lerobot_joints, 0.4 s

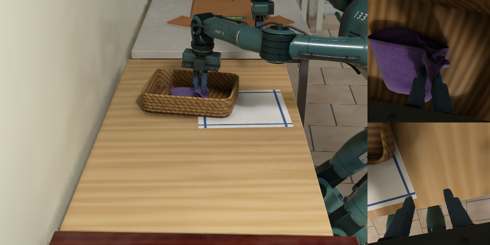R joints 103 48 -82 116 -74 102 -109, 382 -176 161, 0 0 -100, 0 -100 0, 46. L joints 94 2 -97 57 94 -84 -45, 567 -11 46, 7 -1 -100, -99 16 -7, 11. Torso joints 254. Base. Camera 507 1676 758, 6 -90 -44, -100 -6 -2
{"right_j1.pos": 103.2, "right_j2.pos": 47.7, "right_j3.pos": -82.1, "right_j4.pos": 115.8, "right_j5.pos": -73.9, "right_j6.pos": 101.8, "right_j7.pos": -109.5, "right_grip.pos": 42, "left_j1.pos": 94.0, "left_j2.pos": 2.3, "left_j3.pos": -96.7, "left_j4.pos": 56.6, "left_j5.pos": 94.1, "left_j6.pos": -83.8, "left_j7.pos": -45.0, "left_grip.pos": 10, "t1.pos": 254.0, "forward.pos": 0.0, "left.pos": 0.0, "turn_left.pos": 0.0}

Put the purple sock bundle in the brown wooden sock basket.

{"right_j1.pos": 103.2, "right_j2.pos": 47.6, "right_j3.pos": -82.1, "right_j4.pos": 115.8, "right_j5.pos": -73.9, "right_j6.pos": 101.8, "right_j7.pos": -109.5, "right_grip.pos": 42, "left_j1.pos": 93.7, "left_j2.pos": 2.2, "left_j3.pos": -96.6, "left_j4.pos": 56.3, "left_j5.pos": 94.4, "left_j6.pos": -84.4, "left_j7.pos": -45.2, "left_grip.pos": 8, "t1.pos": 253.9, "forward.pos": 0.0, "left.pos": 0.2, "turn_left.pos": 0.0}
